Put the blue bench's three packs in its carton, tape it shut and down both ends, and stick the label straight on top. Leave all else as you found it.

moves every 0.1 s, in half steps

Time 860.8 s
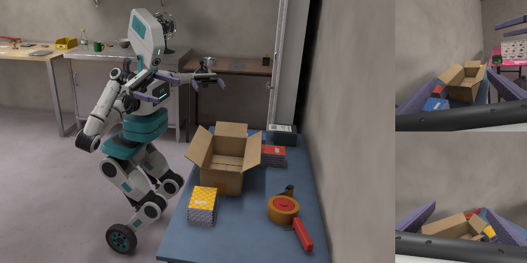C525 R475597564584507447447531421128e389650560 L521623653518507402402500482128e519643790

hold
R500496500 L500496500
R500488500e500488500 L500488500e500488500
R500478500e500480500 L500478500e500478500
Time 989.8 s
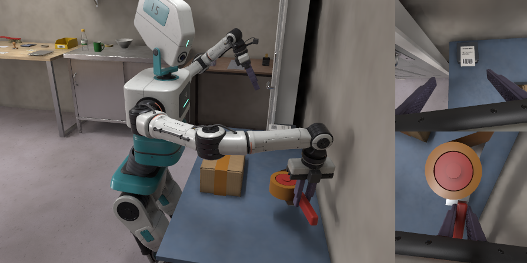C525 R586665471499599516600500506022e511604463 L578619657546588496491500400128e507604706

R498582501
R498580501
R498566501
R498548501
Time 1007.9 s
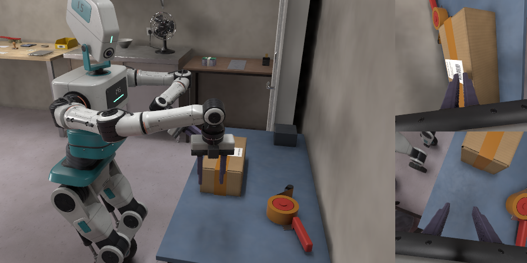C525 R513649482500599517600500504057e440597478 L516656564580558483443581512010e485609646

L537486493503500516500
L561482489505500520500
L581486483504500522500
L592498480501500517500
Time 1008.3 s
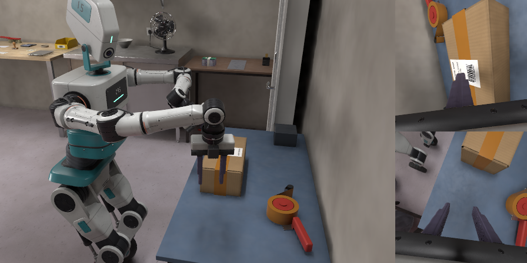C525 R513649482500599517600500504057e439597477 L531652561570570486431571514000e485605646

L595510481
L575526484
L548534490
L524534495
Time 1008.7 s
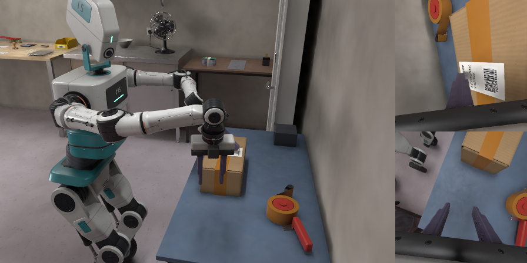C525 R513649482500599517600500504057e439597477 L545658558569571486430570514000e485608641

L508528498
L502516499
hold
hold
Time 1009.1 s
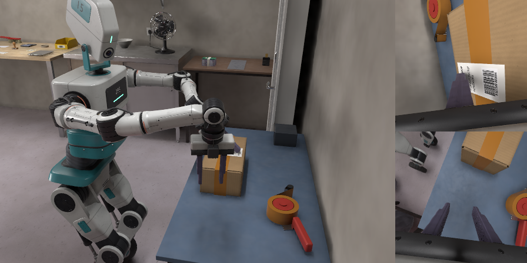C525 R513648482500599517600500504057e439597478 L546660558570570486431571514000e485610641

L486508502
L469508506
L453510509
L447508510
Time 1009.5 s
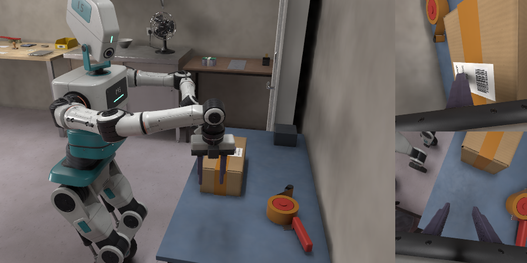C525 R513649482500598517600500504057e440597477 L540660559570570485432572514000e485610643

L447508510
L447508510502500504500
L447508510
L445510511
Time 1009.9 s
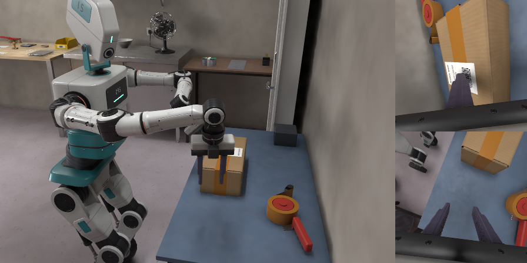C525 R513649482500598517600500504057e440597478 L530660561570570485432572514000e485609646

L447510510
L448506512
L456488510
L466464507
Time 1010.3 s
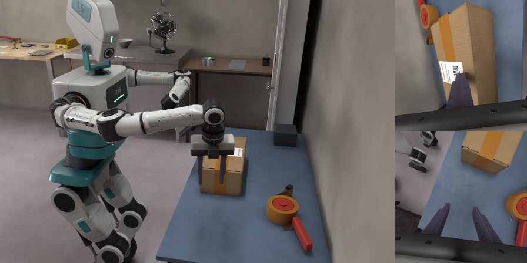C525 R513649482500598517600500504057e440597478 L520658563570570485431571514000e485609647

L469438506
L463428507
L463436507
L471454505
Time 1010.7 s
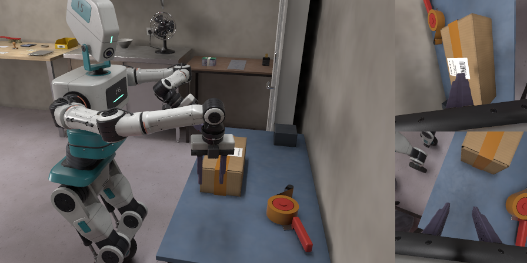C525 R513648482500598517600500504057e440597478 L513644565569571485431571514000e485602647

L486478502
L496494502
hold
hold
L507496519500506500540
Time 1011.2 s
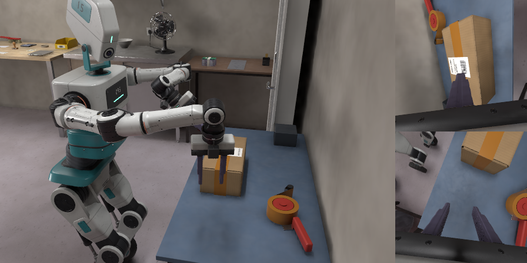C525 R513649482500598517600500504057e440597478 L512642565569571485431571515000e485600647

L515494541500512500540
L522490565500516500540
L526490578500522500540
L529488584500524500540
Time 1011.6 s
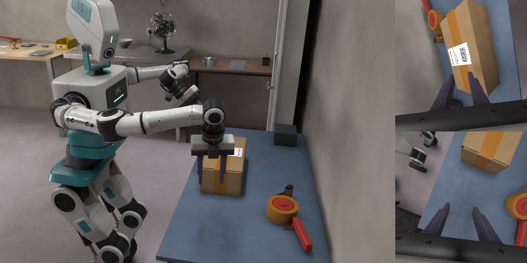C525 R513649482500598517600500504057e440597478 L517640580567570476434571524045e482601667

L530488585500526500540
L529492584501528502540
L527494585501528502527
L527494585500530500500
